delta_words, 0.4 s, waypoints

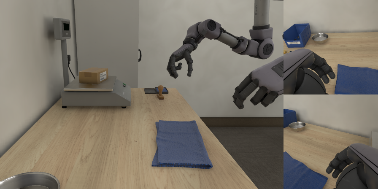R 172 167 923, 13 87 -48, -99 6 -15, 41, tips 15 19 125, 23 75 126, 5 75 126, -11 41 66, -27 38 60. L 277 165 556, -15 86 48, 92 -6 40, 40, tips 15 -19 124, 23 -75 125, 5 -75 125, -11 -40 66, -27 -38 60. Base. Camera 367, 1 27 96, 100 -2 0

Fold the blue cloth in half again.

R away 1 tipaway 0 open 1t500500500i500500500m500501499r500500500l500500500 L away 1 tipaway 0 open 1t500500500i500500500r500500500l500500500 B497383632
